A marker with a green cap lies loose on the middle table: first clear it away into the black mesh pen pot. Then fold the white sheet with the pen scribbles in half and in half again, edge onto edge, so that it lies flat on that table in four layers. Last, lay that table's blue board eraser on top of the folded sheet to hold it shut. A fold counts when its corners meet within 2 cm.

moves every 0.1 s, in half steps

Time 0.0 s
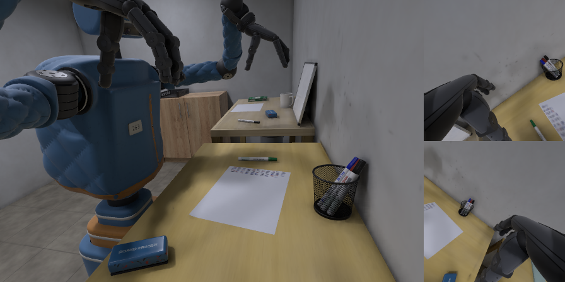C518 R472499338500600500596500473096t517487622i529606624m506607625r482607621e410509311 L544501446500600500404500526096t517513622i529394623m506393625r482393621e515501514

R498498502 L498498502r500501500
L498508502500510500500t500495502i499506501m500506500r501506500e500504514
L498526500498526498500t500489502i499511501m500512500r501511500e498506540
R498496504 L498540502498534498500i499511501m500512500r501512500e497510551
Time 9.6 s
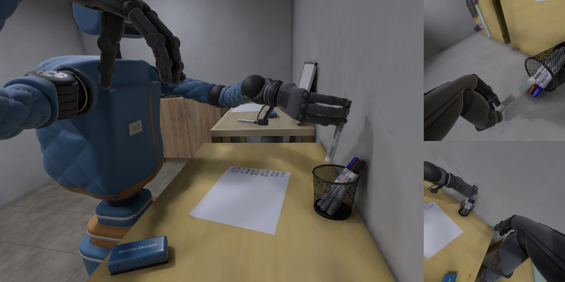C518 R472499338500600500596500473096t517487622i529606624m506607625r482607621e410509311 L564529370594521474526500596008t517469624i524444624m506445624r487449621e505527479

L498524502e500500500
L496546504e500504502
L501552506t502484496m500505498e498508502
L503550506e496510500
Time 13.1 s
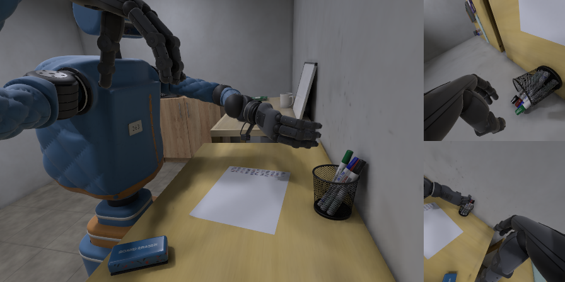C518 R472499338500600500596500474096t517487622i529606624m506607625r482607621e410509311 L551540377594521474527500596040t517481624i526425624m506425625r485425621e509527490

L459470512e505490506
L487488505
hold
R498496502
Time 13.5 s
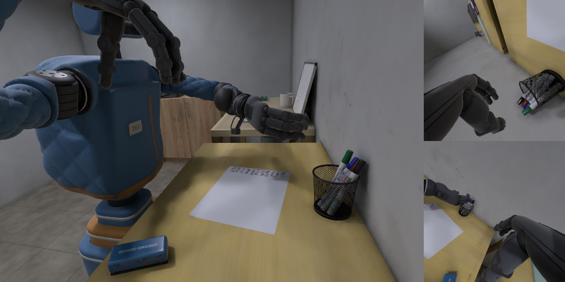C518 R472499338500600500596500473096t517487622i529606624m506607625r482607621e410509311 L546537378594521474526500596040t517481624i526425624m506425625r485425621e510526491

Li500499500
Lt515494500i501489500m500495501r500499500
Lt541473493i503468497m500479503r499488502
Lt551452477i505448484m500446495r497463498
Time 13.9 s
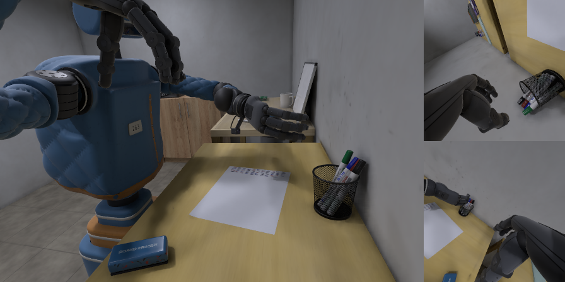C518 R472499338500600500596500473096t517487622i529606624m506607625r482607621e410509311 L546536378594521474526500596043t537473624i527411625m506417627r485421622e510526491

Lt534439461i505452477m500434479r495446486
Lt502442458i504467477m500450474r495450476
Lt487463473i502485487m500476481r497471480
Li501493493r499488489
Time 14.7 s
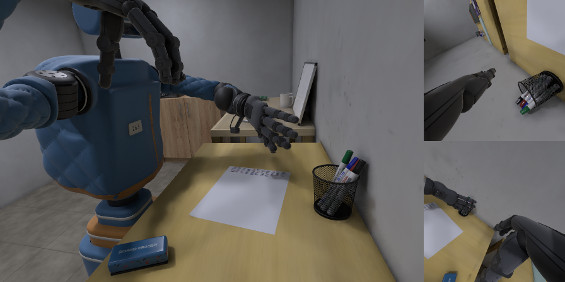C518 R472499338500600500596500473096t517487622i529606624m506607625r482607621e410509311 L546537382593526475526502597029t559398574i533357597m506347602r478355597e511526495

R518522532500502500500e500496500 L508510596498496536500
R534550555500506500500e500492500 L507512600500496536500
R539560566500506500500e514490502 L507512598500496536500
R540560568500506500500e533494505 L506514594498496538500
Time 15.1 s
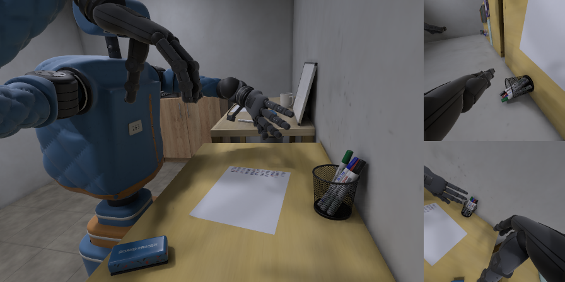C518 R479509348499600500596501470096t517487622i529606623m506607625r482607621e411507311 L547541403583550477522509597028t558397574i533357597m506347602r478356597e513524515

R542560568500506500500e547500507 L506516596498496538500
R544560568500506500500e562510511 L507520598500496538500
R544558570500506500500e568510515 L507518598500496538500
R542560570500506500500e573510522 L509516600500496538500
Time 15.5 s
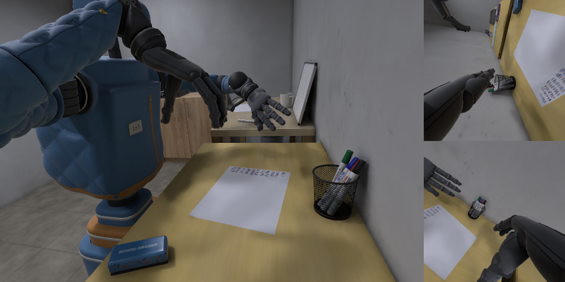C518 R487521361499600500594501466096t517487622i529606623m506607625r482607621e424508314 L548546422569569478516514598028t558397574i533357597m506347602r478356597e511520534

R540562570500506500500e573518526 L511516599498496538500
R540564568502506500500e570516531 L511520599498496538500
R539562566502506500500e568518535 L511520599500496538500
R539560564500504498500e569528541 L511518597500496538500
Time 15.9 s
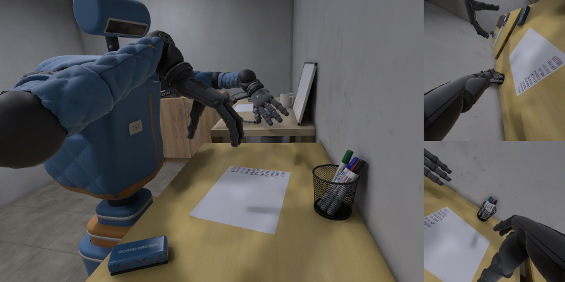C518 R498537378498600501592502461096t517487622i529606623m506607625r482607621e440511321 L549552447543588479508519598028t558397574i533357597m506347602r478356597e504515551

R537562560500504498500e563536543 L510516595500496538500
R536564554500504500500e553538543 L510518593500496538500
R537564544500504500500e542538540 L508522594498496538500
R536566536e532538535 L506532590498498536500
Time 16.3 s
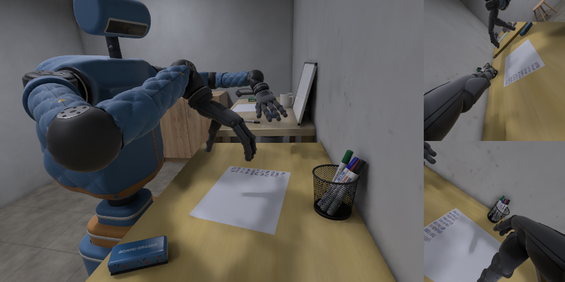C518 R506550389498600500591502459096t517487622i529606623m506607625r482607621e452519330 L551556465520596479500521598028t558397574i533357597m506347602r478356597e498516561

R534568533e523538530 L501558564495498529500
R533568527e517536528 L498584534490498521500
R533570523e513536527 L495600507489500511500
R528566519e511534525 L493596489488500501500
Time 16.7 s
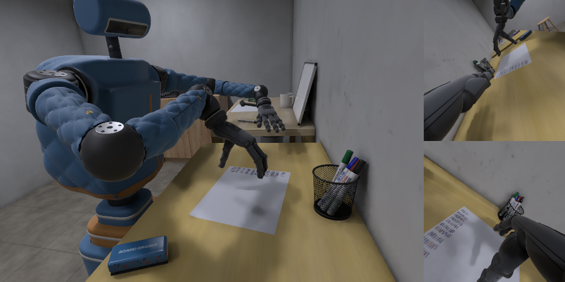C518 R514566396498600500591502458096t517487622i529606623m506607625r482607621e457527337 L551572477501596473495527596028t558397574i533357597m506347602r478356597e495525562

R515540510 L493558489
L496516496
hold
R498498498 L496498498500500500500
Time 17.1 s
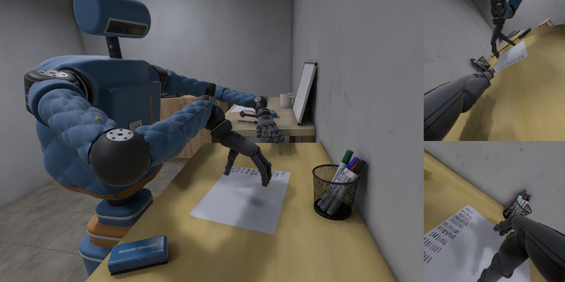C518 R517574398498600500591502458096t517487622i529606623m506607625r482607621e457530339 L550583475502595469495531595028t558397574i533357597m506347602r478356597e494529561

hold
hold
hold
R496494498 L498494498
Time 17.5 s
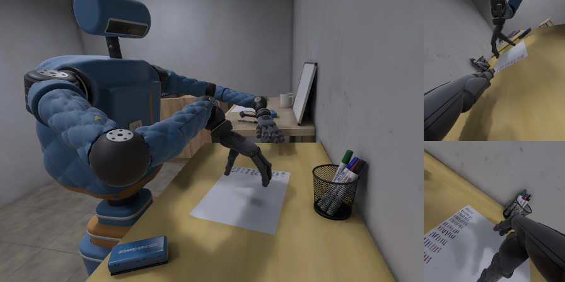C518 R517574398498600501591502458096t517487622i529606623m506607625r482607621e457530339 L550583475501595469495531595028t558397574i533357597m506347602r478356597e494529561

R496492498 L498494496
hold
hold
hold
R500522502500500498500
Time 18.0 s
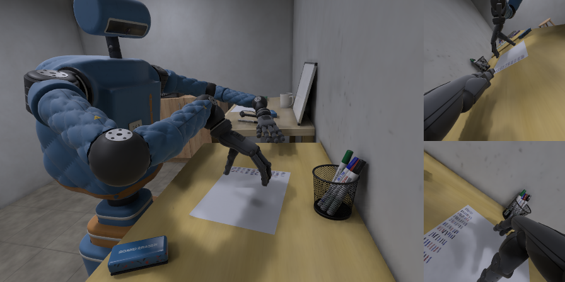C518 R517573398498600501591502458096t517487622i529606623m506607625r482607621e457529339 L550582475501595469495531595028t558397574i533357597m506347602r478356597e494529561

R500544504500500496500
R500540504
R505524508
R517512528
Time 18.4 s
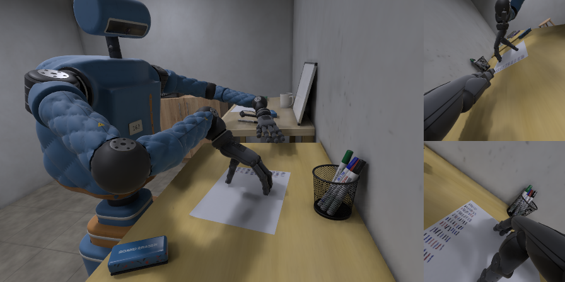C518 R518581399500600500591500458096t517487622i529606623m506607625r482607621e457534340 L550582475501595469495531595028t558397574i533357597m506347602r478356597e494529561

R531504549e539502548 L498504498
R536504556 L495532490494500501500
R536504554500500502500 L490556485490500499500
R531508545502500504500m500498501 L490556485494500499500
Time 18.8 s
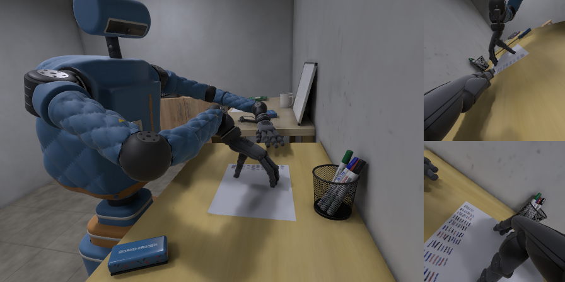C518 R525582409501600499591499458096t517487622i529606623m506609624r482607621e465534351 L549588473501594466495534594028t558397574i533357597m506347602r478356597e493534559

R522510534503498506500 L495542487
R510510517503498506500m500497502 L497522492
Rm500496502 L498506496498500500500
R496510502m500495502
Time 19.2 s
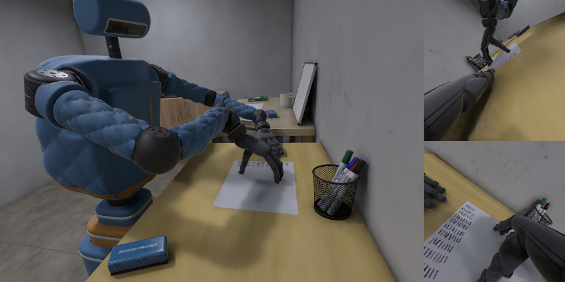C518 R530582414500600499590499457096t517487622i529606623m506609624r482607621e468534356 L548596471501593464495536593028t558397574i533357597m506347602r478356597e493538557

R494510503505498506500
Rm500495502
hold
Rt502515502 L498496500
Rt503522503
Rt503522502
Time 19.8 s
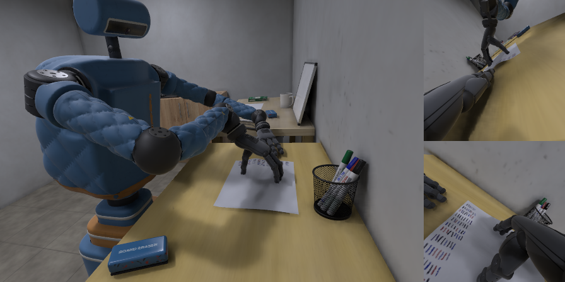C518 R530582415500600499590500457095t518497624i529606623m506610624r482607621e468534356 L548596471501593464495536593028t558397574i533357597m506347602r478356597e493538557

Rt504528499
Rt504525498
Rt504528494
Rt504525492
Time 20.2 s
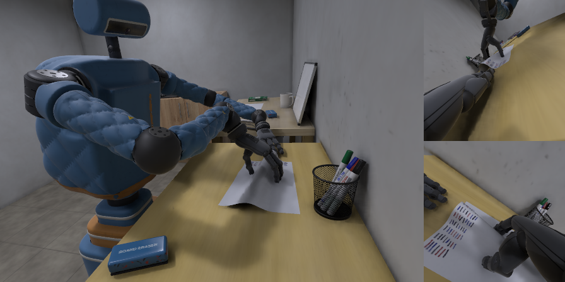C518 R530581415499600500591501457070t521521623i529606623m506609624r482607621e468534356 L548596471501593464495536593028t558397574i533357597m506347602r478356597e493538557

Rt500502500
Rt498487504
Rt497483505
Rt498489502
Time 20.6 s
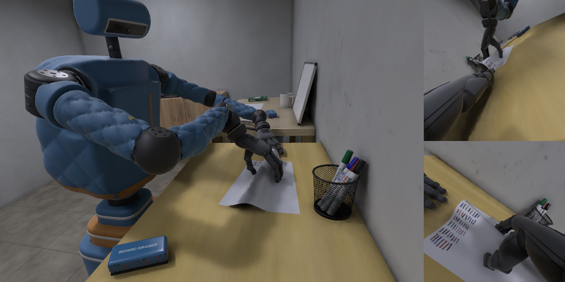C518 R530582415500600500591500457064t522526622i529606623m506608625r482607621e468534356 L548596471501593464495537593028t558397574i533357597m506347602r478356597e493538557

Rt498484501
Rt498483500
Rt498486500
Rt499491500
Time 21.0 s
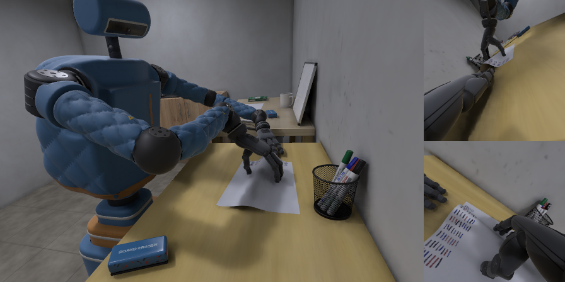C518 R530581415500600500591500457079t520512623i529606623m506608625r482607621e468534356 L548596471501593464495537593028t558397574i533357597m506347602r478356597e493538557

Rt500503501
Rt501507501
Rt501511501 L498496498502498500500
Rt502518499 L483496490502490500500
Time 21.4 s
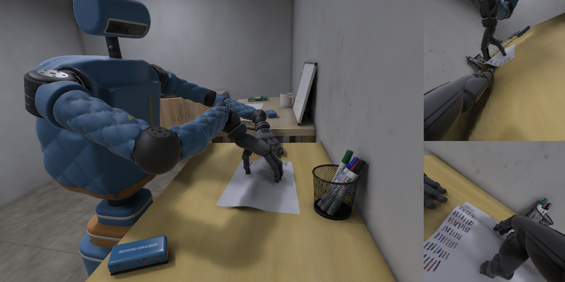C518 R530581415499600500591501458080t520511624i529606623m506609625r482607621e468534356 L548596471501593464494536593028t558397574i533357597m506347602r478356597e493538557

Rt503523498 L468496479500482498500
Rt503520498 L463498470500482500500e494486517
Rt502511499 L470500465500486500500e504486504
Rt500496500 L478498462e511494491
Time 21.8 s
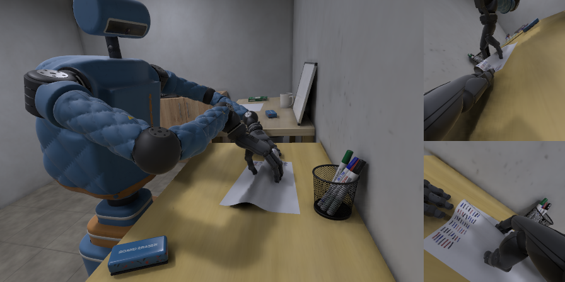C518 R530581415500600500591500458059t523532623i529606623m506609624r482607621e468534356 L542596465506593465483536592028t558397574i533357597m506347602r478356597e492535561

Rt498484501 L482498462e514500482
Rt496473500 L489498475
Rt496474500 L497496490
Rt497478500
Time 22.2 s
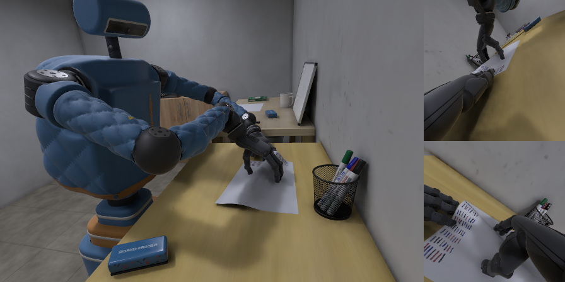C518 R530581415500600500591500458080t520510623i529606623m506608625r482607621e468534356 L540596460507593465482536592028t558397574i533357597m506347602r478356597e494535559

Rt499492500
Rt501508501
Rt502514501
Rt502515500
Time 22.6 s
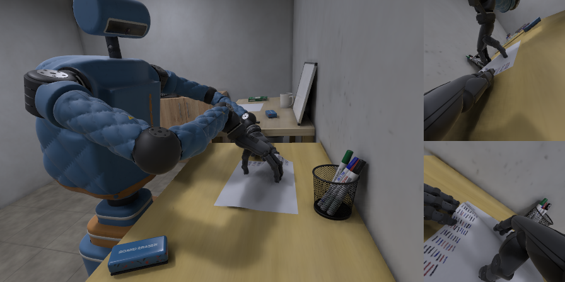C518 R530581415500600500591500458086t519505624i529606623m506609625r482607621e468534356 L540596460507593465482536592028t558397574i533357597m506347602r478356597e494535559

Rt503521499 L498500498
Rt503523499
Rt503523497
Rt503517496
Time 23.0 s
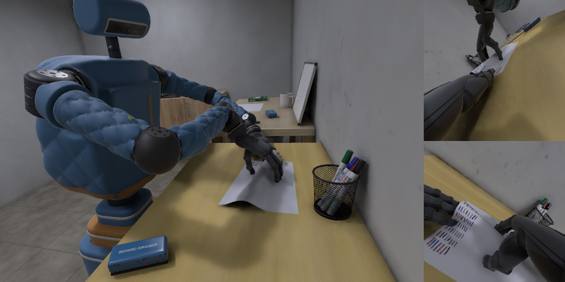C518 R530581415499600500591501458063t522528623i529606623m506609624r482607621e468534356 L540596460507593465482536592028t558397574i533357597m506347602r478356597e494535558

Rt500501499
Rt498487502
Rt498484503 L498498500
Rt498488502
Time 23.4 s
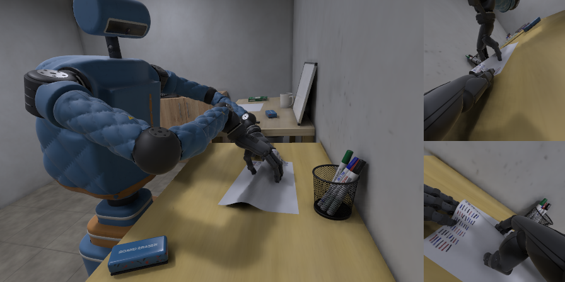C518 R530582415500600500591500458063t522528622i529606623m506608625r482607621e468534356 L540596460507593465482536592028t558397574i533357597m506347602r478356597e494535559

Rt498483502
Rt497478501
Rt497475500
hold
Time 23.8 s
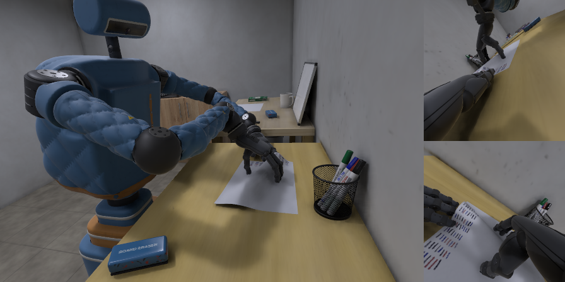C518 R530581415499600500591501457080t520511624i529606623m506608625r482607621e468534356 L540596460507593465482536592028t558397574i533357597m506347602r478356597e494535559

Rt500502500
Rt502514500
Rt502516500
Rt502514500
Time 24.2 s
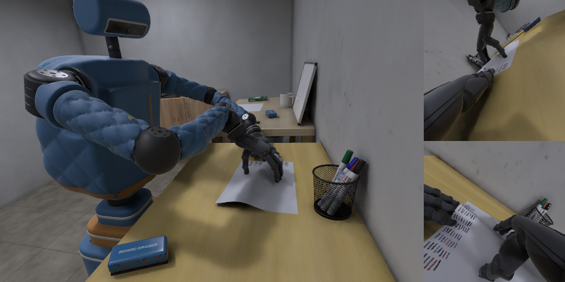C518 R530581415500600500591500458084t519507624i529606623m506609624r482607621e468534356 L540596460507593465482536592028t558397574i533357597m506347602r478356597e494535559

Rt502514500
Rt503518499
Rt503521497
Rt502516498
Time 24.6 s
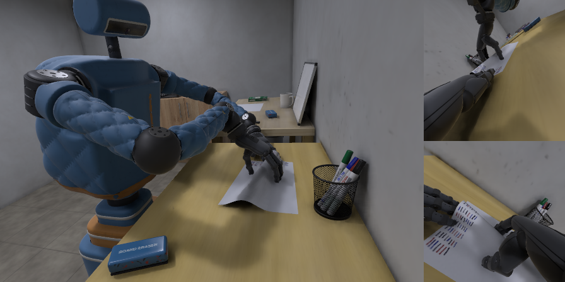C518 R530581415499600500591501458067t522524623i529606623m506609624r482607621e468534356 L540596460507593465482536592028t558397574i533357597m506347602r478356597e494535559

Rt500503499
Rt499491501
Rt498488502
Rt498488502
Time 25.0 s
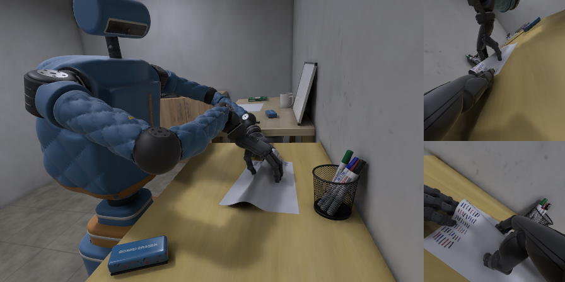C518 R530582415500600500591500458065t522526622i529606623m506608625r482607621e468534356 L540596460506593465482536592028t558397574i533357597m506347602r478356597e494535559

Rt497481502
Rt497476500
Rt497477500
Rt498487499
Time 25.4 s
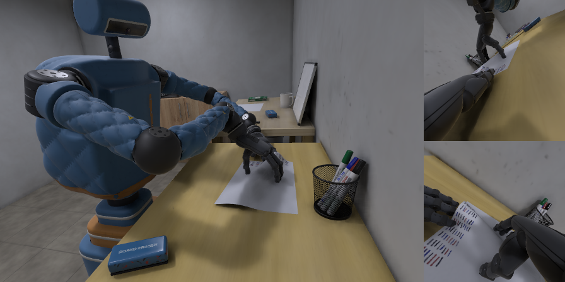C518 R530581415500600500591500458087t519504624i529606623m506608625r482607621e468534356 L540596460507593465482536592028t558397574i533357597m506347602r478356597e494535559

Rt501506500
Rt502514500
Rt502515500
Rt502513500
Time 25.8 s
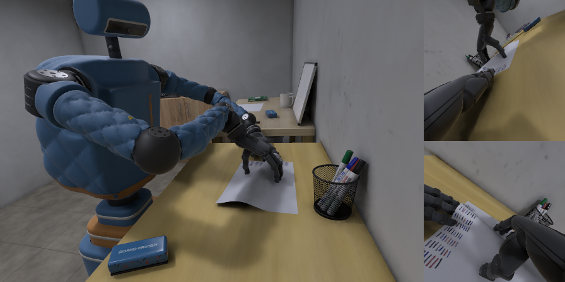C518 R530581415500600500591500458082t520509624i529606623m506609624r482607621e468534356 L540596460507593465482536592028t558397574i533357597m506347602r478356597e494535559

Rt503518499
Rt503521498
Rt503521498
Rt501510499
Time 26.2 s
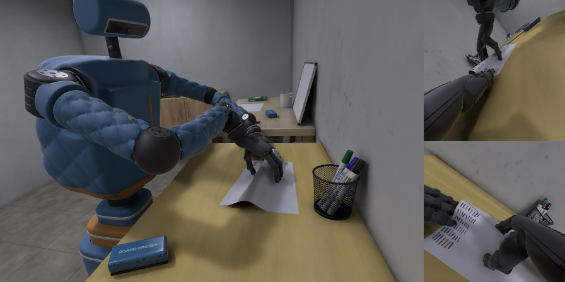C518 R530582415500600500591500458061t523530622i529606623m506608624r482607621e468534356 L540596460506593465482536592028t558397574i533357597m506347602r478356597e494535559

Rt499493501
Rt498486502
Rt498483502
Rt497474501
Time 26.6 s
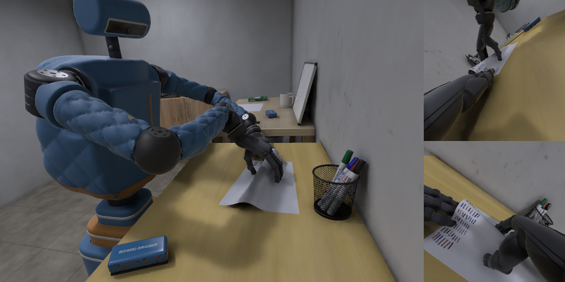C518 R530581415500600500591500458066t522525623i529606623m506608625r482607621e468534356 L540596460506593465482536592028t558397574i533357597m506347602r478356597e494535559

Rt497475500
Rt497480500
Rt499494499
Rt501509500
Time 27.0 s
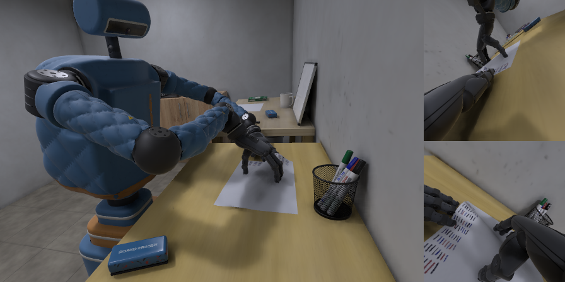C518 R530582415500600500591500458090t519501624i529606623m506608624r482607621e468534356 L540596460507593465482536592028t558397574i533357597m506347602r478356597e494535559

Rt502514500
Rt502514500
Rt502516500
Rt503521499
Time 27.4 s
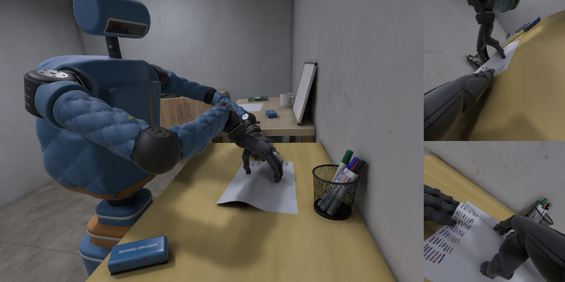C518 R530581415499600500591501458078t520513624i529606623m506609625r482607621e468534356 L540596460507593465482536592028t558397574i533357597m506347602r478356597e494535559

Rt503523498
Rt503520498
Rt500504500
Rt498489501
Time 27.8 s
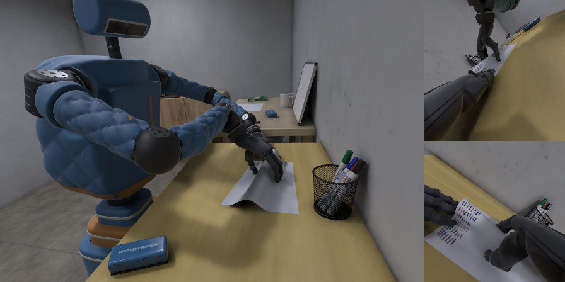C518 R530582415500600500591500458057t523534622i529606623m506608624r482607621e468534356 L540596460506593465482536592028t558397574i533357597m506347602r478356597e494535559

Rt498485501 L500496500
Rt497474501 L503496508
Rt497473500 L506496517
Rt497476500 L508498521
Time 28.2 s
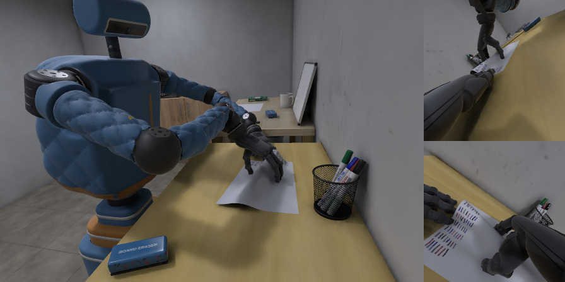C518 R530581415500600500591500458073t521517623i529606623m506608625r482607621e468534356 L540596461507593465482536592028t558397574i533357597m506347602r478356597e493535560

Rt498486500 L512498519
Rt500505501 L518498514
Rt502515501 L519498510
Rt502519500 L511498505
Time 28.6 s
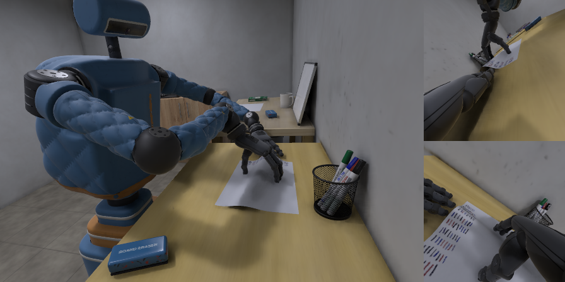C518 R530582415500600500591500458088t519503624i529606623m506609625r482607621e468534356 L544596466507593465483536592028t558397574i533357597m506347602r478356597e492536560

Rt503522500
Rt503522499 L500498498
Rt503522498
hold
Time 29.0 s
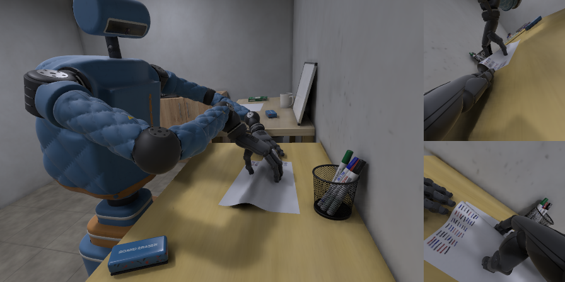C518 R530581415499600500591501458066t522525624i529606623m506609625r482607621e468534356 L545596466506593465482536592028t558397574i533357597m506347602r478356597e492536559

Rt501508497
Rt499492500
Rt498486502
Rt498487502
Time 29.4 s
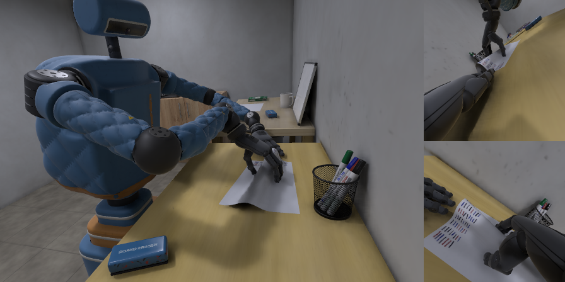C518 R530582415500600500591500458063t522528622i529606623m506608624r482607621e468534356 L545596466507593465482536592028t558397574i533357597m506347602r478356597e492536559

Rt498487502
Rt498481501
Rt497478500
Rt497479500
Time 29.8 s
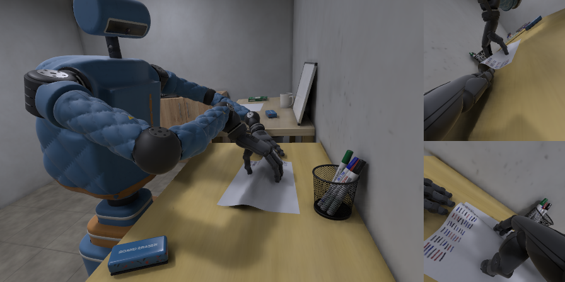C518 R530581415500600500591500458081t520510624i529606623m506608625r482607621e468534356 L545596466507593465482536592028t558397574i533357597m506347602r478356597e492536559

Rt499494500
Rt501510500
Rt502516500
hold
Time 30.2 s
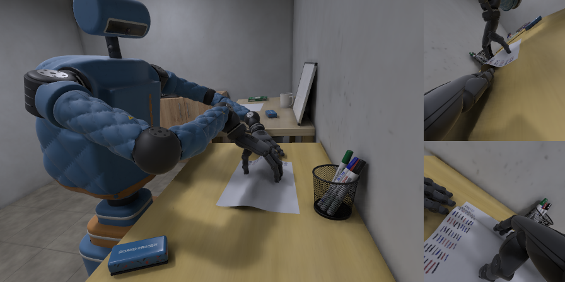C518 R530581415500600500591500458084t519507624i529606623m506609625r482607621e468534356 L545596466507593465482536592028t558397574i533357597m506347602r478356597e492536559

Rt502511500
Rt502514499
Rt501507500
Rt500503500
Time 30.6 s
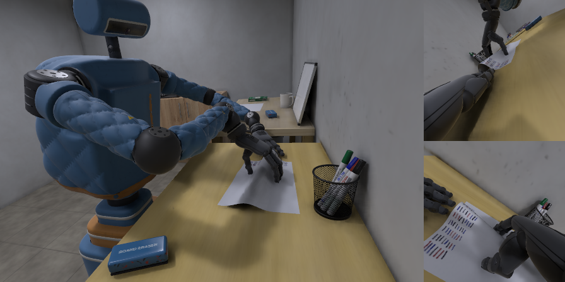C518 R530581415500600500591500458073t521518624i529606623m506609625r482607621e468534356 L545596466507593465482536592028t558397574i533357597m506347602r478356597e492536559

Rt500499500
Rt500497500
Rt500496501 L495498492
L488498481
Rt500498501 L483496472
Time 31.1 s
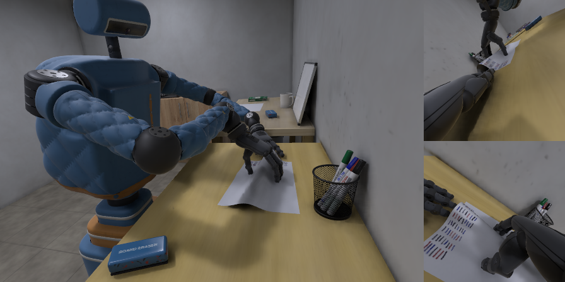C518 R530581415499600500591501458074t521517624i529606623m506608625r482607621e468534356 L544596464506593465482536592028t558397574i533357597m506347602r478356597e493536559

Rt500497501 L484496467
L489496471
Rt500496500
Rt499495500 L498496496
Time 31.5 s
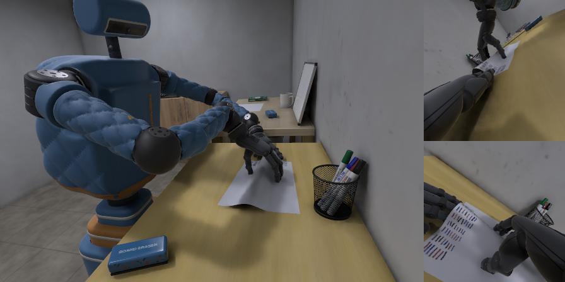C518 R530581415499600501591501458074t521516625i529606623m506607625r482607621e468534356 L542596459506593465482536592028t558397574i533357597m506347602r478356597e494536557

Rt499495499
Rt500497499
Rt496480499i499490502m500487500r501492500
Rt495473498i500496502m500491500r500495500
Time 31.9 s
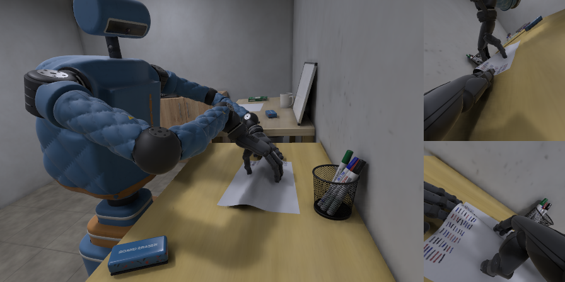C518 R530581415500600500591500458078t520510624i529603624m506606625r482604621e468534356 L542596459507593465482536592028t558397574i533357597m506347602r478356597e494536557

Rt496469494i500503499m500497500r500503500
Rt498477492i501507498
R494502499t500495498i501506498m500499501
R496480500t501505503i500502500m500499502
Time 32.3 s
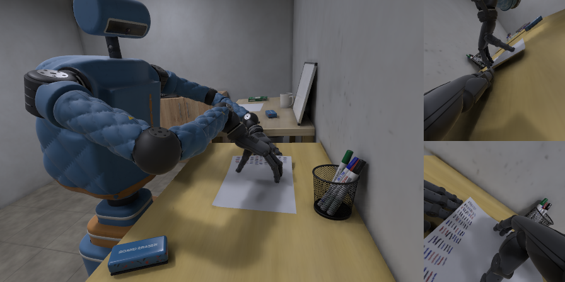C518 R530582415500600500591500458096t515479618i529606623m506606623r482607621e468534356 L542596459507593465482536592028t558397574i533357597m506347602r478356597e494536557

R485468492502494504500t501508504 L498498498
R463472474502478498500t501505502m500501500e474482446
R447482455502468496500m500502500e453484421
R440488450502466496500i500501500e441488416
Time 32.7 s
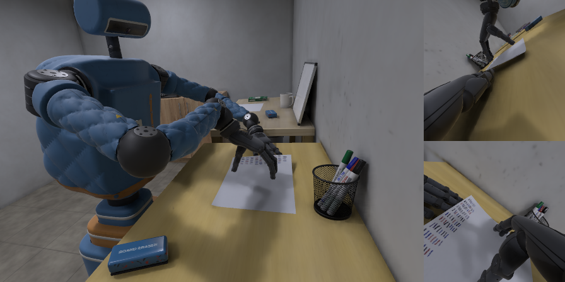C518 R523576410500600501596500471096t517486622i529605624m506606625r482607621e463531346 L542596459507593465483536592028t558397574i533357597m506347602r478356597e494536557

R440490450502464496500
R440488450502464496500
R440488450502464496500
R443488452502464496500
